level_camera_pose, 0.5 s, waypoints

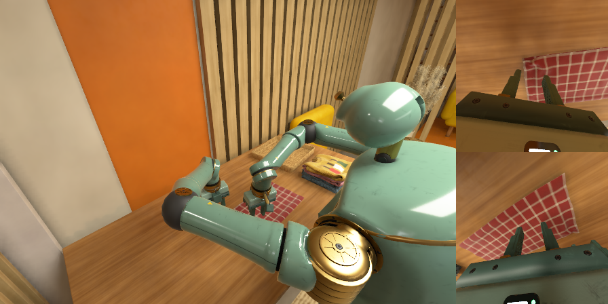R 73 613 582, -7 99 10, -91 -2 -41, 36. L -85 634 629, 6 100 -2, 91 -4 41, 44. Base. Camera 1477, -3 50 87, 100 6 0
R518653395493599510409498459036 L479659407506600498591496541044 B500500500

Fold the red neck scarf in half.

R504662375494599515425505434033 L479661407504600496575500566048
